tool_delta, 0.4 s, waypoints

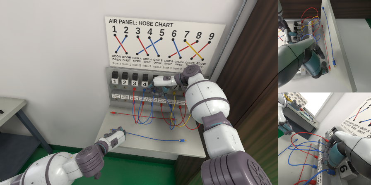R 108 492 600, -28 93 22, -92 -33 21, 0, tips 25 47 134, 28 65 135, 9 54 84. L -119 638 423, -31 54 78, -91 6 -41, 2, tips 24 -42 133, 27 -75 135, 9 -54 93. Base. Camera 708, 3 63 78, 100 -4 0

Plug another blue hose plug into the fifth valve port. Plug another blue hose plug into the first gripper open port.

R499499496500500500500t498496499i498510500m500501509 L501499503500500500498t500499501i501502501m500500500 B500500500
